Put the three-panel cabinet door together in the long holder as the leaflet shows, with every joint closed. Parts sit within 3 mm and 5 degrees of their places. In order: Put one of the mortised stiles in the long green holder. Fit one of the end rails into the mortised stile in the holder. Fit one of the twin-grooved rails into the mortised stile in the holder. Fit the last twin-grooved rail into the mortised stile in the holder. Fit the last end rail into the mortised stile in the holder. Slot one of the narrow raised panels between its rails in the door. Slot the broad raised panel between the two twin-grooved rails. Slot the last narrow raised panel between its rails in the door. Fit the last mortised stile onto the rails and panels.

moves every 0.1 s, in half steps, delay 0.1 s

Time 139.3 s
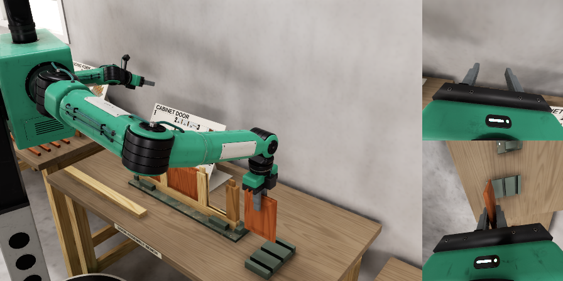C527 R528683506500600500567500575015e461603446 L419666731561542568575500433060e293653701

R461452576502500502500
R456472585
R453482587502500502500
R452482585
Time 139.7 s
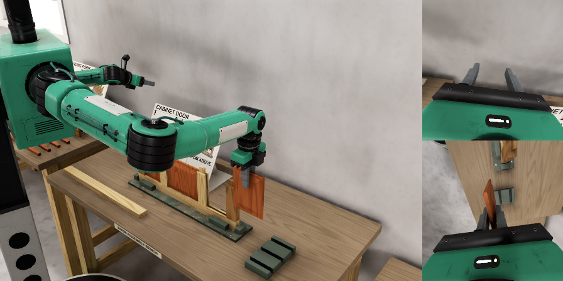C527 R519676524499600501567500575015e465604450 L419666732561542568575500433060e293653701

R452476583502500502500
R452468585
R450464585e533496542
R452462583502500500500e533492544
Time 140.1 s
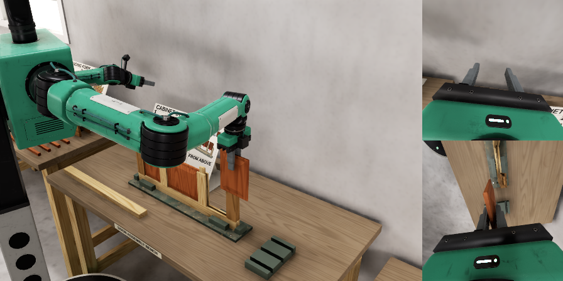C527 R509671542498600501567500575015e471604457 L419666731561542568575500433060e293653701

R456460581e534496550
R458462582502500502500e536496555
R459470576
R470490553
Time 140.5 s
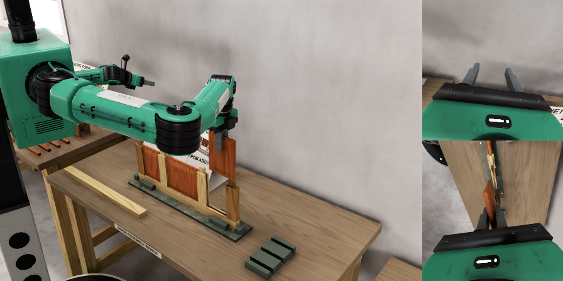C527 R501663559498600502567500575015e478603468 L419667732561542567575499433060e293653701

R483508528
R493512509502500500500
hold
hold
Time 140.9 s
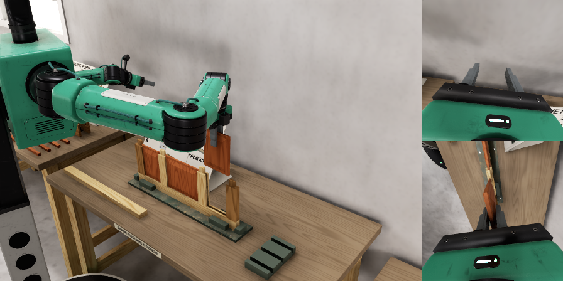C527 R499665563497600503567500575015e480604471 L419666732561542567574499433060e293653701

hold
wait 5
R496498498
hold
R498498498
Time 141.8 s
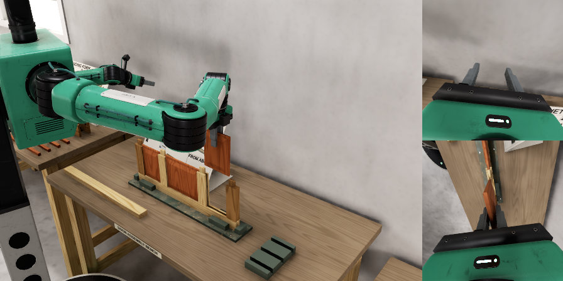C527 R499665563497600503567500575015e480604471 L419666732561542567574499433060e293653701

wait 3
R498500500
R498504502500500502500
R498506502
R498508502502500500500
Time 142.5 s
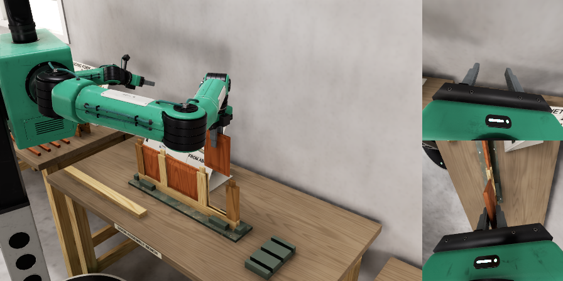C527 R499666564496600503567500575015e480605471 L419666732561542567574499433060e293653701

R498508502
R498508500
R498508498
R498508498
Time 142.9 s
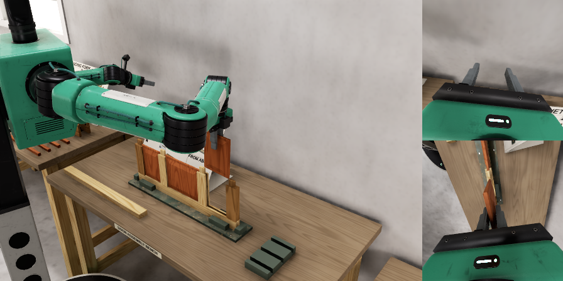C527 R499668564497600504567500575015e480605471 L419666732561542567574499433060e293653701

R498508500
R498508500
R498508500
R496508498
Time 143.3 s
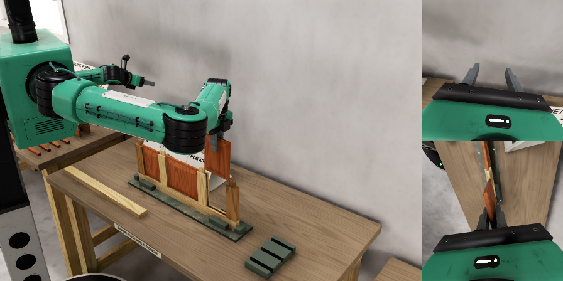C527 R499670564497600504567500575015e480606471 L419666732561542567574499433060e293653701

R496508498
R498508498
R498508498
R498506498
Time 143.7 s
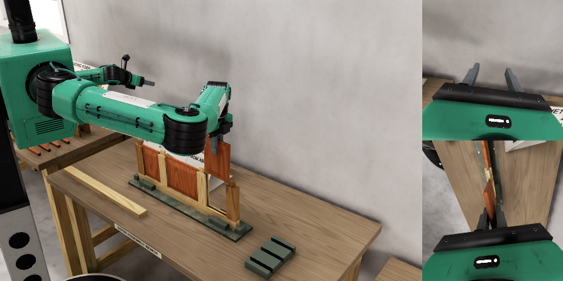C527 R499673564497600504567500575015e480607471 L419666732561542567574499433060e293653701

R498506500
R500508500
R500510500
R498508498
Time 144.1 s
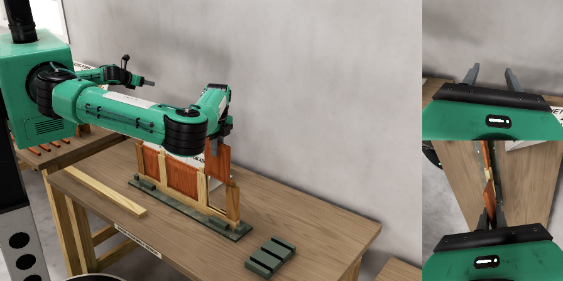C527 R499675564497600504567500575015e480608472 L419666732561542567574499433060e293653701

R498506498
hold
hold
hold
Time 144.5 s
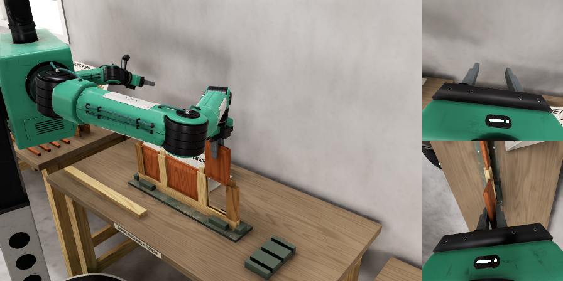C527 R499676564497600504567500575015e480608472 L419666732561542567574499433060e293653701

R496506500498500498500
R494520499495500495500
R494536499495500495500
R496548498497500496500
R498560498
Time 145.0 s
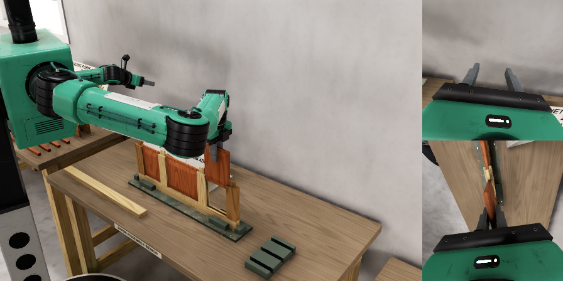C527 R498682564499600500567500575015e480611474 L419666732561542567575499433060e293653701

R498566498e504520517
R498570498
R500568498500500500500
R500566498
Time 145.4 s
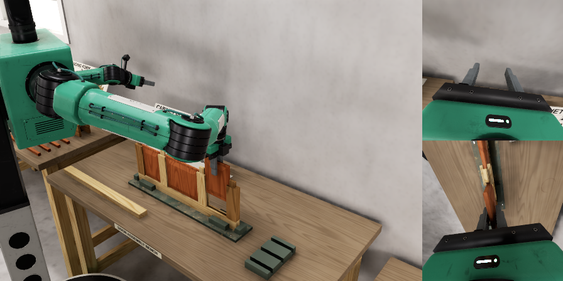C527 R498697564500600500567500575015e481616476 L419666732561542567574499433060e293653701

R500556498
R498540498
R498524498
R498516498
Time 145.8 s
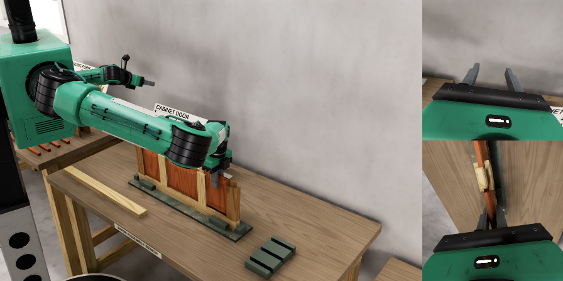C527 R498709564499600501567500575015e481621478 L419666732561542567574499433060e293653701

R498514498
R496508498
hold
hold
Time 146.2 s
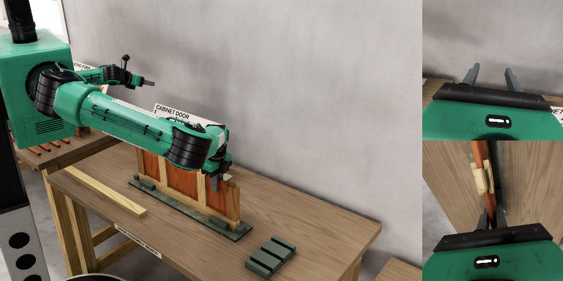C527 R498711564500600500567500575015e481622479 L419666732561542567574499433060e293653701

hold
R498500496500500502521
hold
hold
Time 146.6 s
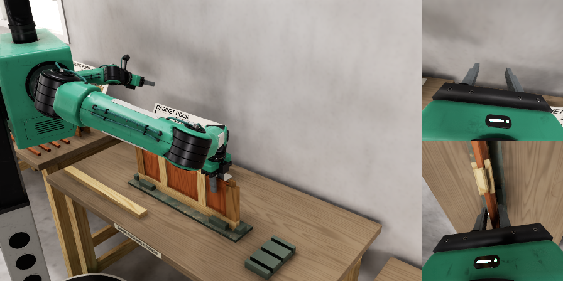C527 R498711564499600500567500575036e481622479 L419666732561542567574499433060e293653701

hold
R498482500
R498454500
R494424501500500500522e503466488
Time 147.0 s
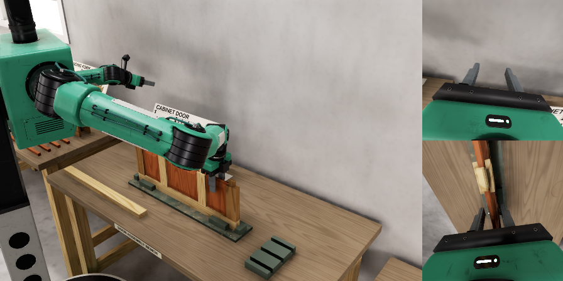C527 R498707564499600500567500575036e481620478 L419666732561542567574499433060e293653701

R486404502504500502500e502460486
R467404510505500507500
R437422523505500509500
R415450534505500509500
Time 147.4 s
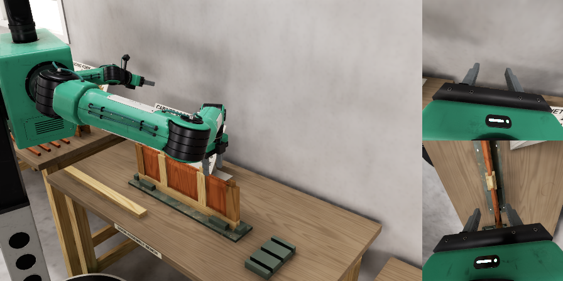C527 R491688567496600503567500575058e481613475 L419666732561542567574499433060e293652701

R402478541507500509500
R396496542507500509500
R394500542509500509500e510514531
R395498540509500509500
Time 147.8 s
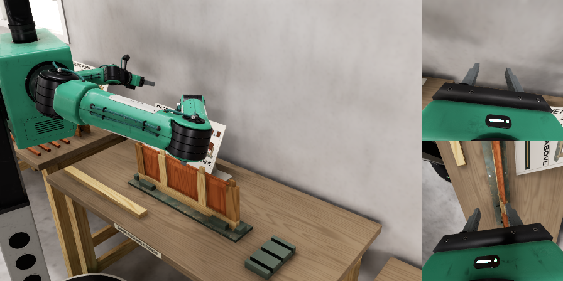C527 R469686576490599509567500574058e482615479 L419666732561542567575499433060e293652701

R394498542509500509500
R394504542509500511500
R394512542509500511500
R397524540509498511500e506542553
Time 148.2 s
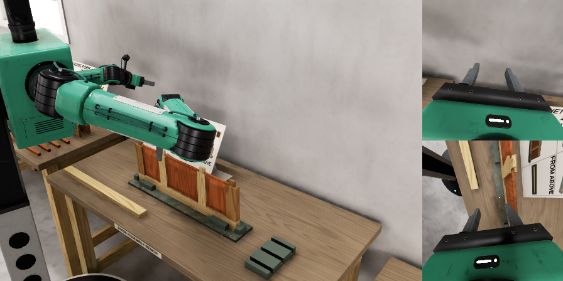C527 R447687585483597515567500574058e484622489 L419666732561542567575499433060e293652701

R399532540511500511500e501546557
R403540539511500511500
R407550535509500509500
R409556534509500509500
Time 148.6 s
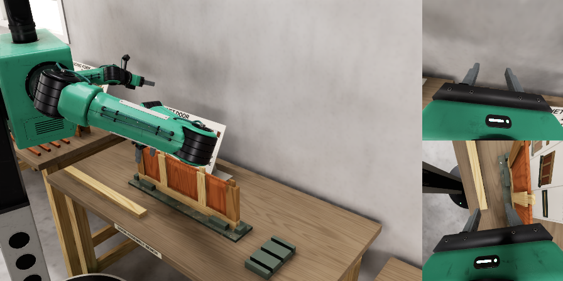C527 R426696594476595521566500575058e483634501 L419666732561542567575499433060e293653701

R411558534509500509500e476568550
R413558534509500509500e470570547
R413554536509500509500e448594532
R413554534509500509500e422618513
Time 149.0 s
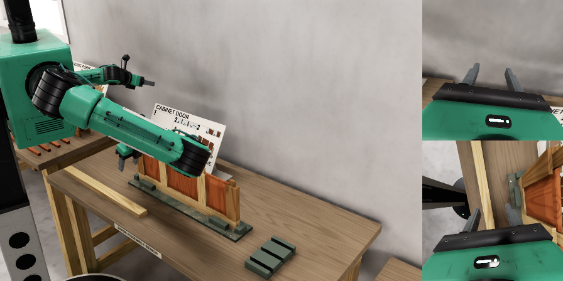C527 R410707601470592526566500575058e479646509 L419667732561542567575499433060e293653701

R412556532509500509500e403624503
R414562530507500507500e390618497
R420566527507500505500e386604492
R439562519505500505500e414568494
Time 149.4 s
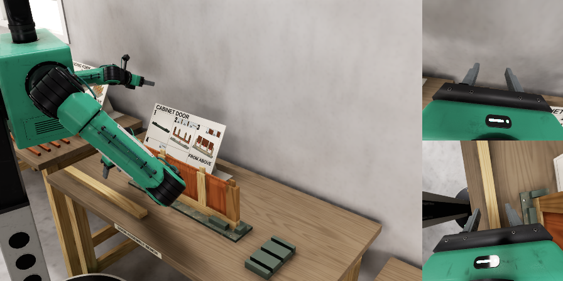C527 R389722610464588531566501575058e453677511 L419666732561542567574499433060e293653701

R469552510e456532497
R492534503502502500500e484510498
R498514498
hold
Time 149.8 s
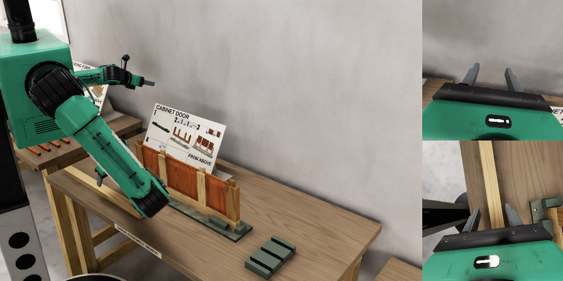C527 R384730612463587533567500575058e447681511 L419667732561542567574499433060e293653701

hold
R498498498
hold
hold
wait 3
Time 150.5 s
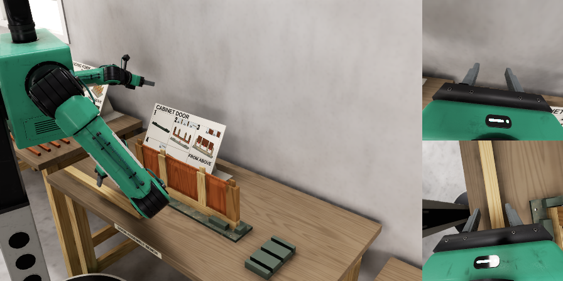C527 R384730612463587533567500575058e447681510 L419667732561542567574499433060e293653701

R500524504
R501550508
R502558504
R502552498e492506501
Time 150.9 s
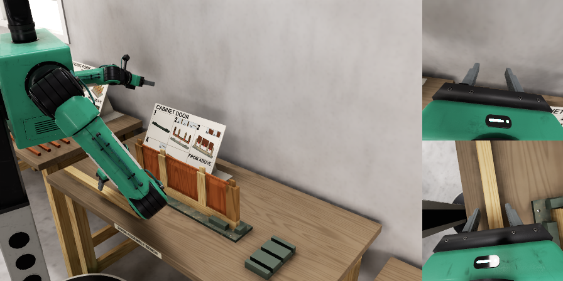C527 R384738613463587533567500575058e444683511 L419667732561542567575499433060e293653701

R500544496e496504502
R500534498
R500518498
hold
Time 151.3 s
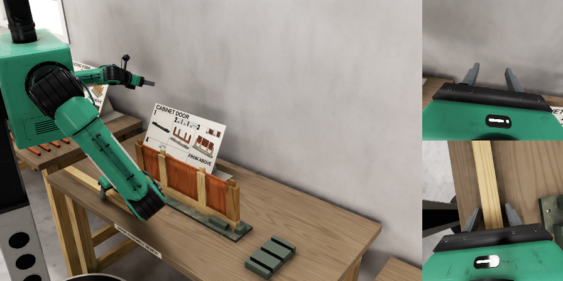C527 R385746613463587533567500575058e443684511 L419666732561542567575499433060e293653701

R498500498
hold
R500498498502500500460
R500498498502500500460
R500498498500500500460
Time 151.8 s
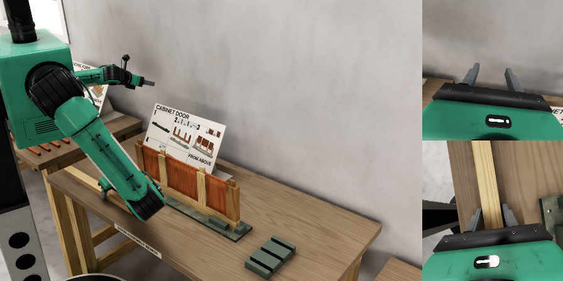C527 R385746613463586534567500575040e443684511 L419666732561542567574499433060e293653701

R498500498500500500490
R498500498500500498490
R498500498500500500490
hold
hold
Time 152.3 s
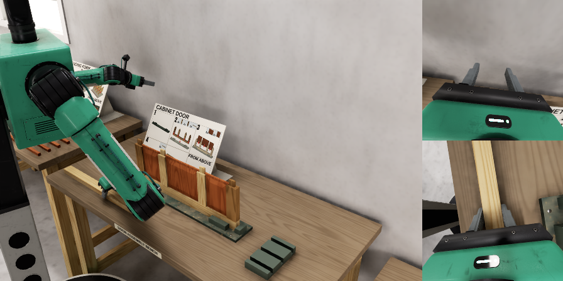C527 R385746613463587534567500575040e443684511 L419667732561542567574499433060e293653701

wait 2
L515486478503502506484
L531474457505504513500
L546464439506508517500
R500496498 L555456428508512521500
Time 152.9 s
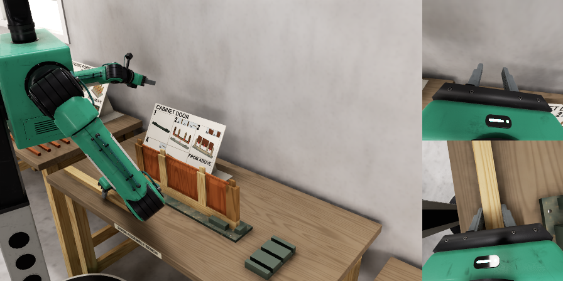C527 R384746613463587534567500575040e443684511 L425662724559545567572507431044e302656702

R502474498 L558452422507514525500
R506446497498500502500 L558450422507514527500e614508510
R522424488491500507500 L558448420509514527500e622500508
R541412479486500514500 L558448418509516527500
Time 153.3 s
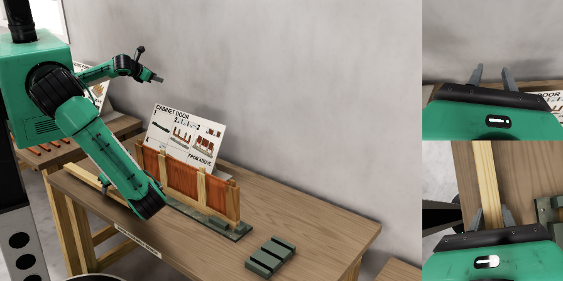C527 R386739612462587532567502575040e444683511 L436653710557551564563522426044e320659704

R553412474482500518500e561456495 L556452416509518527500
R558416471480500520500e561452495 L550458415509518529500
R562422469480500520500e555452492 L537466410507520529500
R562426469480500520500 L524472404507520527500
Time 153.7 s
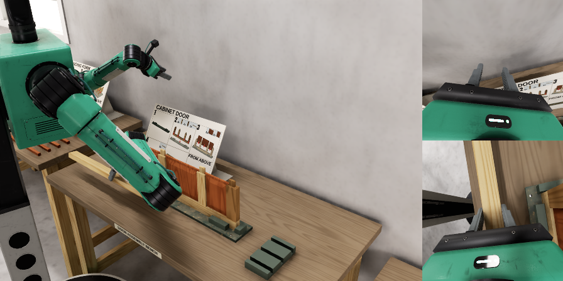C527 R397721607451585519565521573040e456674510 L447644693554559560546539421044e346657703

R551432474480500518500 L508482412507518523500
R543442479482500516500 L497488427506516521500
R540446483484500516500 L494492433504514519500e544444517
R545442481484500516500 L492496429504516519500e546378552
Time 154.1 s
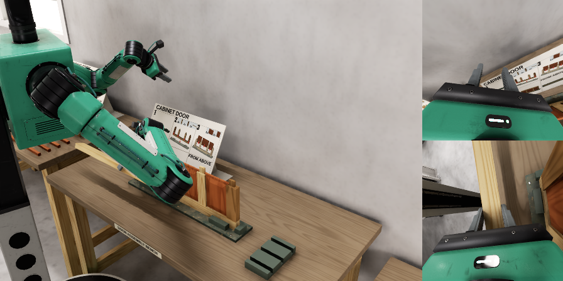C527 R409708602441580508561539569040e464666508 L449641675551565556527550418044e363654699

R551438480480500518500 L487498424504518521500e550352552
R555434476478500519500 L484502416503518525500e559362529
R559424475477500521500 L481500403503522527500e570378500
R564418471475500521500 L478500395503524527500e577396477
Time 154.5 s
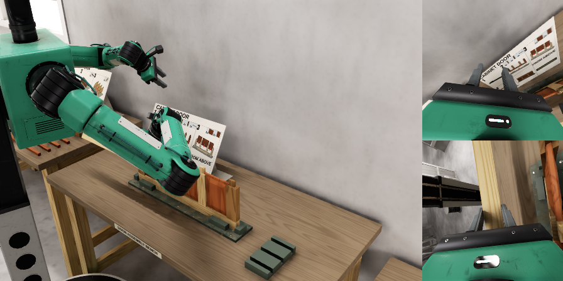C527 R420694597430572496555557562040e470659507 L447641658547570553508556418044e375627707

R566416472475500521500 L479502391503526527500e579410463
R563418475477500521500e532452504 L481504391503526527500e580410451
R563420479478500519500e542430505 L481504393503524525500e578406441
R563420479478500519500e550406506 L481502391501524524500e573404432
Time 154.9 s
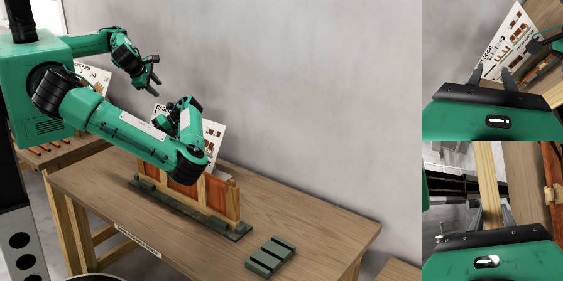C527 R436675591419556483543576549040e479646507 L442641632542578547479559422044e396600696

R561420477480502518500e546398501 L479502391501524524500e566402423
R553430480484502512500e536410500 L477502390499524522500e559402414
R538448484489500509500e524432505 L477500390500524520500e549400407
R519468492e513458508 L477500392500522518500e540408400
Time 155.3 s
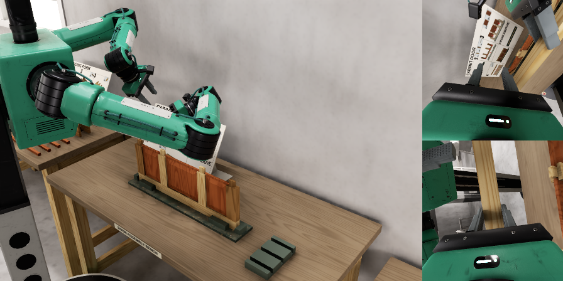C527 R448660587413545478534586539040e487626507 L438642609537583542456555429044e410579676

R506486499498500502500e505482505 L478506397498520516500e537448406
L484514417499516512500
L495522455499510508500
L500522484
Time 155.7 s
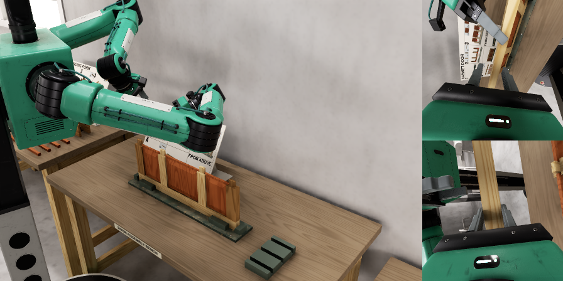C527 R449659586413544477534586538040e487624507 L436645592533586538443551435044e417573660

hold
hold
L496498500
hold
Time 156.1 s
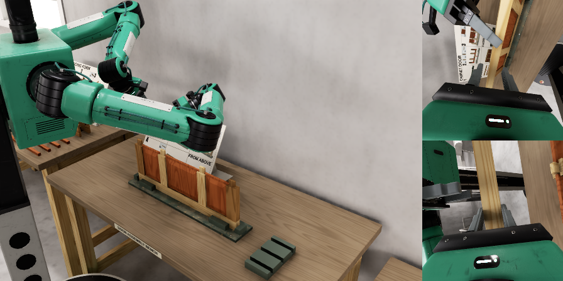C527 R449659587413544477534586538040e487624507 L436647592533586538443550435044e417574660

hold
hold
hold
hold
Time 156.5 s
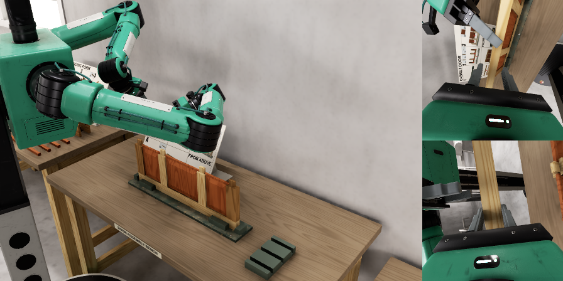C527 R449659587413544477534586538040e487624507 L436647591533586538443550435044e417574660

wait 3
R496496502 L496498502
hold
hold
R496498502
hold
L498500502
L505518505
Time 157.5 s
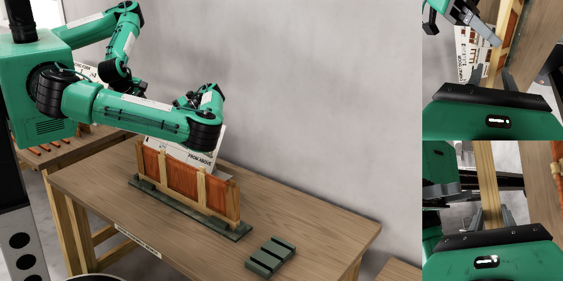C527 R449659587413544477534586538040e487624507 L436647592533586538443550435044e417574660

L515540506500500498500
L519550510
L516546516
L512536518
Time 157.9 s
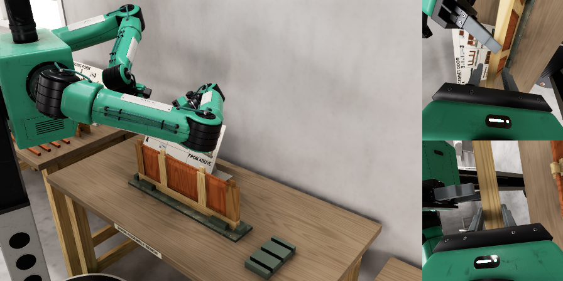C527 R449659587413544477534586538040e487624507 L440655593534586538443551435044e418580661

L506528515
L503516508
hold
hold
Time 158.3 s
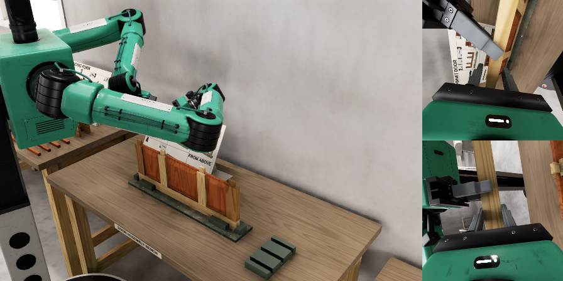C527 R449659587413544477534586538040e487624507 L442661596534586538443551435044e418582662

L496498500500500500460
L496498502500500500460
L496498502500500500460
L496498502500500498478
